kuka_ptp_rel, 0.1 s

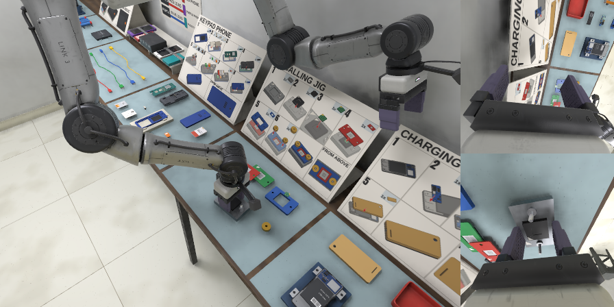R joints 30 15 -74 73 35 -71 51, 401 -53 35, 0 0 -100, 15 -99 0, 50. L joints 31 6 -1 90 6 -99 0, 617 273 329, 38 0 -93, 0 -100 0, 94. Torso joints 598. Base. Camera 778 -357 747, -54 43 -73, 62 79 0

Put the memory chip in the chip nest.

R: PTP_REL {A1 0.04, A2 0.18, A3 0.07, A4 0.39, A5 0.04, A6 -0.25, A7 0.05}
